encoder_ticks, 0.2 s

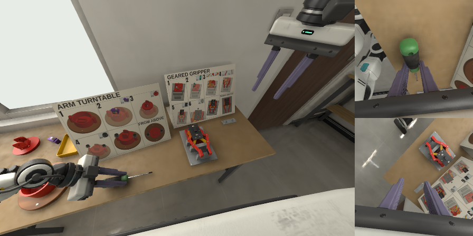R joints 117 65 -88 104 -72 111 92, 399 -336 352, 0 1 -100, 76 65 1, 52. L joints 45 76 -80 121 -88 42 -53, 321 188 27, 5 -58 -82, 100 8 0, 27. Torso joints 401. Base. Head -10 49. Camera 147 -14 568, 65 -12 -75, -17 -98 0
3377,2787,1043,3235,1234,3315,3100,52,2565,2909,1135,3428,1047,2521,1443,27,401,0,0,2048,1934,2601

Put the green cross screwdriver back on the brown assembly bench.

3377,2787,1043,3236,1234,3315,3100,52,2554,2900,1130,3416,1041,2511,1436,0,401,0,0,2048,1934,2601
